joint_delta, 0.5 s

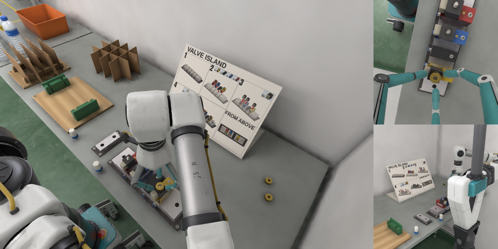R joints 83 86 -64 135 -80 101 -115, 299 -301 124, 0 0 -100, 97 -26 0, 38, tips 0 -25 199, 22 12 200, -22 13 200. Torso joints 305. Base. Camera 134 -532 696, 51 42 -75, 65 -76 2

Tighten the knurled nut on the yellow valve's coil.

R484508490506483481495499t500501501i500500500m501500500 B500500500
